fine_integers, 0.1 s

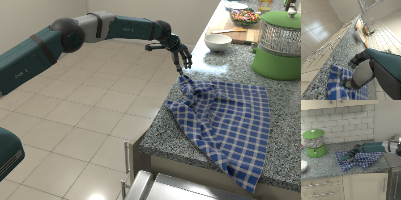R 737 -427 990, -1 -32 -95, 98 -18 5, 47, tips 15 16 124, 21 78 126, 4 78 125. Camera -310 -640 1523, 79 27 -55, 33 -94 1
73698,-42750,99022,22202,18317,-3136,4733,1503,1555,12407,2122,7775,12558,408,7800,12542

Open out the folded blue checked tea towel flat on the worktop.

74398,-42623,98948,21082,18683,-3608,4739,1506,1565,12408,2126,7769,12561,404,7794,12546
